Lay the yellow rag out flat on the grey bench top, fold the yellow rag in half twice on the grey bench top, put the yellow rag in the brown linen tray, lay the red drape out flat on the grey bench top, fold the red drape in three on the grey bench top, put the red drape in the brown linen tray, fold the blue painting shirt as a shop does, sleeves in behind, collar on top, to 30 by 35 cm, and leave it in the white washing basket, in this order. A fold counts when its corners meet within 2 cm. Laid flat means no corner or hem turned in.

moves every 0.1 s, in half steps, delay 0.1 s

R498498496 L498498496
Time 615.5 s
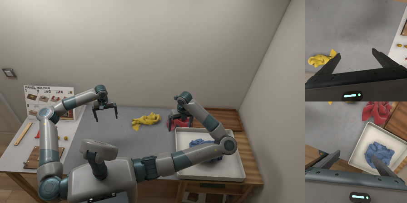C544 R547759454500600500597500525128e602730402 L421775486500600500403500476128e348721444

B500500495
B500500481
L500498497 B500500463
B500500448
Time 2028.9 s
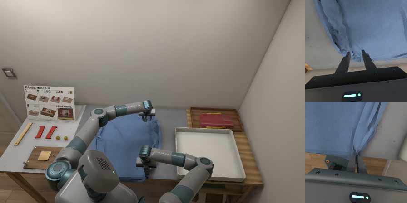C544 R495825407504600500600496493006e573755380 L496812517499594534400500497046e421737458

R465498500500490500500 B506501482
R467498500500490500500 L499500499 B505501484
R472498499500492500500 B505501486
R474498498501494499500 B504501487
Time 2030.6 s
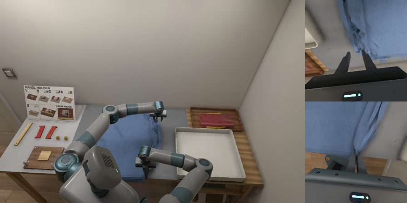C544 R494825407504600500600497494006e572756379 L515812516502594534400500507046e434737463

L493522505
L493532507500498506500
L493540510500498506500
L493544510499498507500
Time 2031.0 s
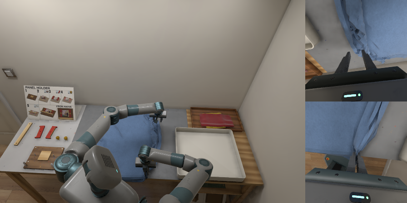C544 R494825407504600500600496494006e572756379 L514817518500594534400498506046e437740462

L493546507
L493544507499498504500
L495544506499498504500
L495542506
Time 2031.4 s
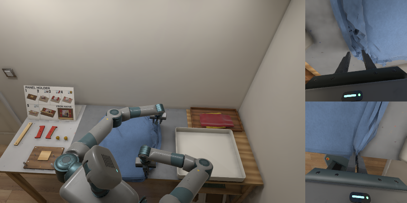C544 R494825407504600500600496494006e572756379 L514824519497594533400495505046e440742460

L496536504497500503500
L497524503
hold
hold
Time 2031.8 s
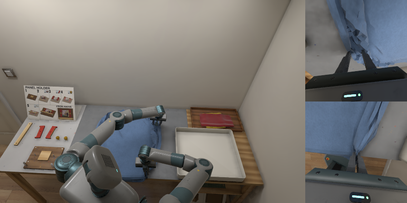C544 R494825407504600500600496494006e572756379 L513830520495595531400493505046e444746457

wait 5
L498496496
hold
hold
hold
L500498497
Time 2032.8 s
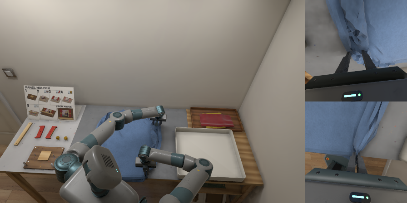C544 R494825407504600500600497494006e572756379 L513830520495595531400493505046e444746457

L499500499
L499504499
L499506499
L499506499
L497506500
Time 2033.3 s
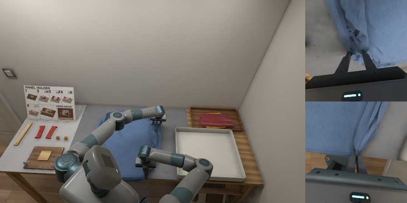C544 R494825407504600500600496494006e572756379 L513831521495595531400493505046e445747457

L497506500
hold
hold
hold
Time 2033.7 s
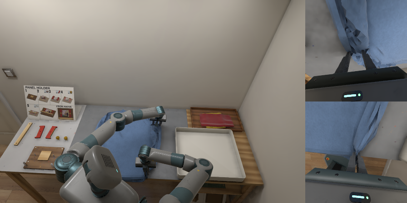C544 R494825407504600500600496494006e572756379 L513832521495595531400493505046e445747456

L499500499
hold
L497500500500500500490
L496502499500500500490
L493502499500500500497
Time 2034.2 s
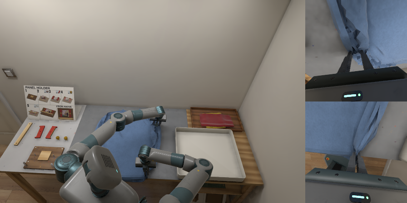C544 R494825407504600500600497494006e572756379 L513832521495595531400494505036e446747456

L487502499
L484502499
hold
hold
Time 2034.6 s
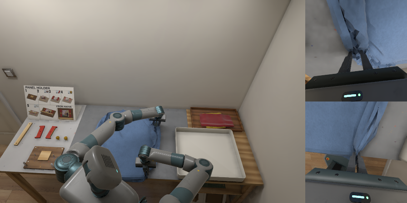C544 R494825407503600500600497494006e572756379 L512832521496595531400494505032e444747457

hold
L496502499500500503504
hold
hold
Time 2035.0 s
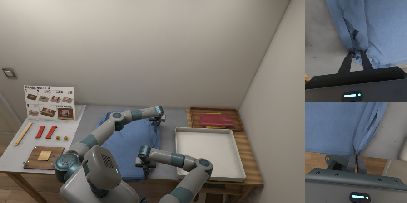C544 R494825407504600500600496494006e572756379 L512832521495595531400493505036e444747457

L497502497500500500497
hold
hold
hold
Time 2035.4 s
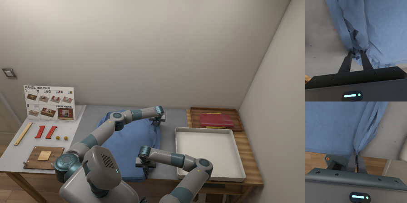C544 R494825407503600500600497494006e572756379 L512832521496595531400494505033e444747457

L497502497501500501490
L494504497501500501490
L493504499500500500497
L489504498
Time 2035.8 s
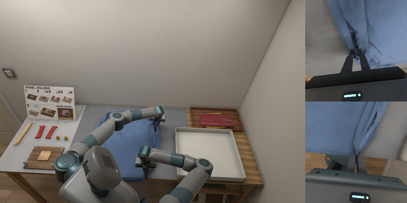C544 R494825407503600500600497494006e572756379 L512832521496595531400494505021e443747457

L486504498500498500497
L486504498
hold
hold
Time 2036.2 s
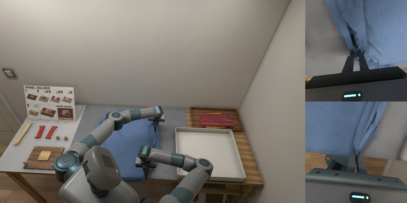C544 R494825407503600500600497494006e572756379 L511832521496595531400494505018e442747458

hold
hold
L494504497500500503491
L493504499
L493504499
